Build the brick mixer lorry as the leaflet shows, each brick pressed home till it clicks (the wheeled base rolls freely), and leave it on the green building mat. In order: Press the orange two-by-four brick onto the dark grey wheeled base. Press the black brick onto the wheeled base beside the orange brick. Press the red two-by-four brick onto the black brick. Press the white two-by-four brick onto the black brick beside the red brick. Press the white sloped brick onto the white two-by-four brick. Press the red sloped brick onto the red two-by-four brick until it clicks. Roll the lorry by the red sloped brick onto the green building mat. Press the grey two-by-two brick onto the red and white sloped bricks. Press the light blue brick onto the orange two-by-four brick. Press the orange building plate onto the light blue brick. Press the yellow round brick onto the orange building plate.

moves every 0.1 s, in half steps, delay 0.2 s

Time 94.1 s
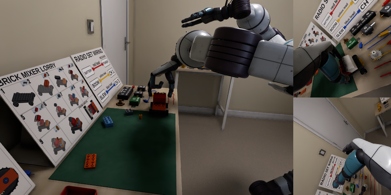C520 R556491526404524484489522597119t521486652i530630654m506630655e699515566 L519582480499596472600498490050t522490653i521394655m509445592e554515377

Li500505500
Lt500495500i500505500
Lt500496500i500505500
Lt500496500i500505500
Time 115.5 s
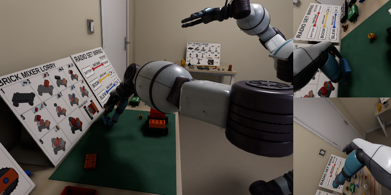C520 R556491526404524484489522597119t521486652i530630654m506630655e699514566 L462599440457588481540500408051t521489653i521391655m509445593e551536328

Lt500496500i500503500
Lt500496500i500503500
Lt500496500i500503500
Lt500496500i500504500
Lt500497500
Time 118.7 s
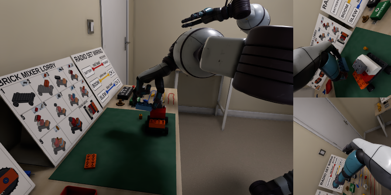C520 R556491526404524483489522597119t521486652i530630654m506630655e699514566 L504575427489589455597500476035t521478653i521401655m509445579e552514331

L527538493498488499500e496516507
L514536496498494499500
L503522499
L500512500
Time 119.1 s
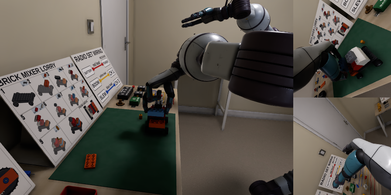C520 R556491526404524483489522597119t521486652i530630654m506630655e699514566 L513581424495589454599500489035t521478653i521401655m509445579e551517333

hold
hold
hold
L500504500
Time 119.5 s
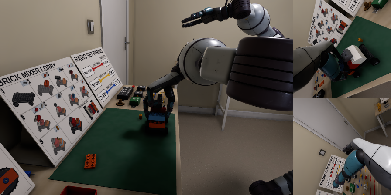C520 R556491526404524484489522597119t521486652i530630654m506630655e699514566 L513583424496588453599499490035t521478653i521401655m509445579e551518333

L501506498
L503508499
L503508499
L503506499
L501506498
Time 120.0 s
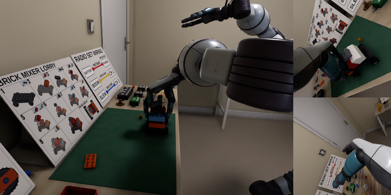C520 R556491526404524483489522597119t521486652i530630654m506630655e699514566 L514585424496588453599499490035t521478653i521401655m509445579e551519333

hold
L500504500
L500506500
L500510500
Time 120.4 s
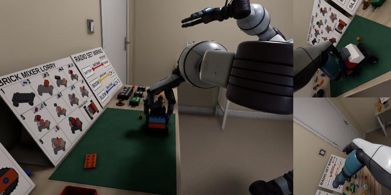C520 R556491526404524484489522597119t521486652i530630654m506630655e699514566 L514586424496588453599499490035t521478653i521401655m509445579e551520333

L500512500
L500514500
hold
L499514497t505468493m500499499
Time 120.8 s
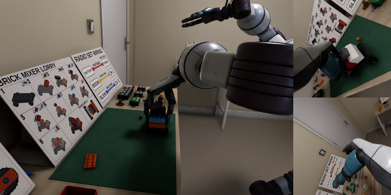C520 R556491526404524484489522597119t521486652i530630654m506630655e699514566 L514586424496588453600499490034t520477653i521400654m509445579e551520333

hold
hold
hold
hold
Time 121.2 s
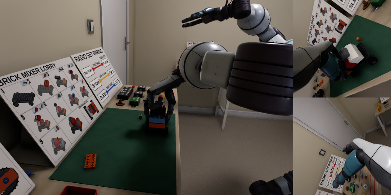C520 R556491526404524484489522597119t521486652i530630654m506630655e699514566 L514586424496588453600500490035t520477653i521400654m509444578e551520333

L498510499t504476495i503526496
L500506500500500500500t501492499i501509499
L500504500t499500500i500499500
L500502500t500501500
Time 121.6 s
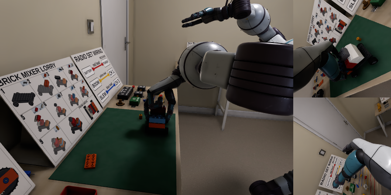C520 R556491526404524484489522597119t521486652i530630654m506630655e699514566 L514586424496588453600499490035t520478653i521400654m509444578e551520333

L499500497505502499500
L499498497513502498500t501500500i500499500
L500496496520502498500t500502500i500498500e506512457
L499496495528504496500t501508500i501494500m500501504
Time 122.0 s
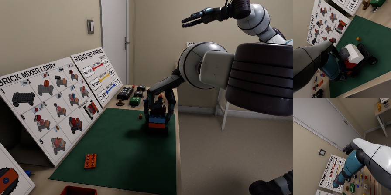C520 R556491526404524483489522597119t521486652i530630654m506630655e699514566 L514586424496590457599499490039t519480653i520398654m509444578e551521330

L497486489538506494500t501509500m500502509
L496478486542506495500t501506500i500498500m500502509e523530409
L495472485542504495500t501501500i500501500m500500509e527530411
L495474488538504494500i500503500e526534425
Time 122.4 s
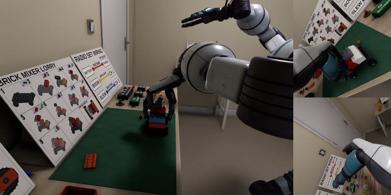C520 R556491526404524483489522597119t521486652i530630654m506630655e699514566 L514584424498597477599499486048t520488653i521393654m509446585e554527315

L497484494524504495500i500503500m500500504e518526450
L498496496e508512479
Le501502498
hold
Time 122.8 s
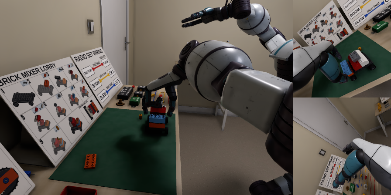C520 R556491526404524483489522597119t521486652i530630654m506630655e699514566 L513580423501600499599498483046t521488653i521396654m509446592e558531304

Lt500498500i500502500
Lt500494500i500506500
Lt500491500i500509500
Lt500489500i501510500
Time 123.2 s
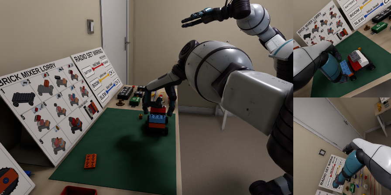C520 R556491526404524483489522597119t521486652i530630654m506630655e699514566 L513580423502600499599498483045t521487653i521397654m509446592e558531304

Lt501497500i501503500
Lt501488499i502513499m500500497
Lt500501500i500502500m500500501
Lt500499500i500501500
